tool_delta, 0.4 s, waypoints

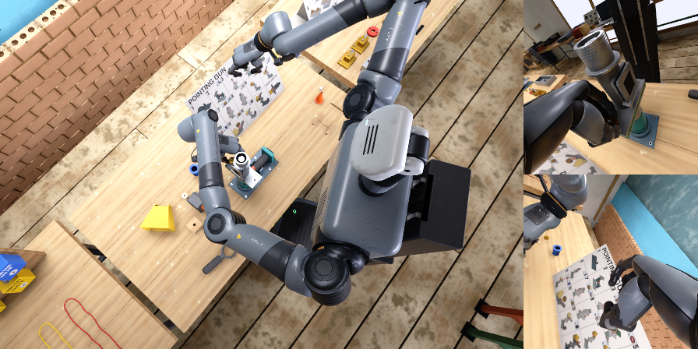R -54 968 664, 0 100 0, -100 -1 -6, 16, tips 17 24 108, 26 68 109, 6 44 75, -13 40 66. L -112 1118 396, 2 98 -17, -99 0 -10, 16, tips 17 -31 123, 25 -63 123, 6 -64 124, -13 -42 57. Base. Camera 1302, 0 96 29, 100 0 0

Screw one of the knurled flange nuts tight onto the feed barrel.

R500500500500500500499t500500500i500500500m500500500r500500500 L500500499506500462504t500502500i500497500m500498500r500500501 B500500500
